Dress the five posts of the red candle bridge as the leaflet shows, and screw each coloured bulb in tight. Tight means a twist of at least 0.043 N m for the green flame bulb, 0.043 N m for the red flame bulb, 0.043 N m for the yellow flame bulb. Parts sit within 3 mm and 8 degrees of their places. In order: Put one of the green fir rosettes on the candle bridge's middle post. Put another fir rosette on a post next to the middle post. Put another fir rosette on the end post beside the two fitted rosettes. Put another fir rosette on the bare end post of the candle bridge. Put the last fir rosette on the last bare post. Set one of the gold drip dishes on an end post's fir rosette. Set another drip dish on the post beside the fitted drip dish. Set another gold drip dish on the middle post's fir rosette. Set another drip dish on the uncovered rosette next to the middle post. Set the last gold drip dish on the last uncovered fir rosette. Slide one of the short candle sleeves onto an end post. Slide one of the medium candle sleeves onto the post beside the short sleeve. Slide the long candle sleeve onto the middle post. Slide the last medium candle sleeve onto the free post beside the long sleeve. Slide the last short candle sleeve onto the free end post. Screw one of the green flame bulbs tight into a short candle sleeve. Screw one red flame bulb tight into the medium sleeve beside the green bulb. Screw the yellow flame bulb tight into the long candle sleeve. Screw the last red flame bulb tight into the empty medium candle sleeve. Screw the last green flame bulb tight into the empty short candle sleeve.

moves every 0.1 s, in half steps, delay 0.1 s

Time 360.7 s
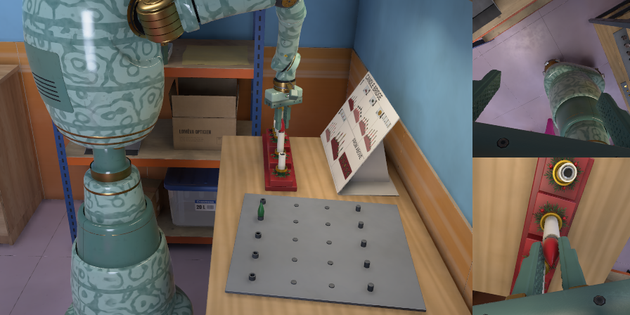C528 R540674625498600496404497474018e532558585 L427650723503600501572499431110e355584730

R499500499500614500500e500498497
R499500499500614500500e500498497
R499500499500614500500e499496501
R499498499500612500500e500500500
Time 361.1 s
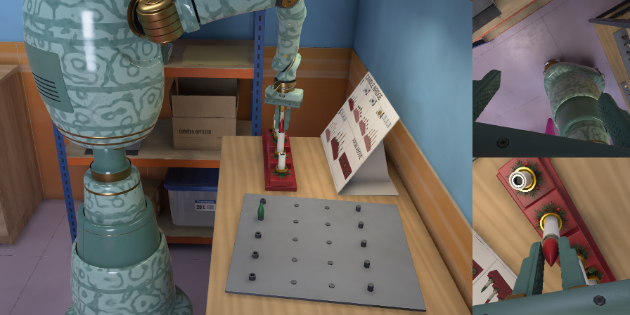C528 R540674625496600498411497545018e532558585 L427650723503600501572499431110e355585730

R499498499500614500500e501502496
R499498499500614500500e501502496
R499498499500614500500e500498500
R499498499500614500500e500498500
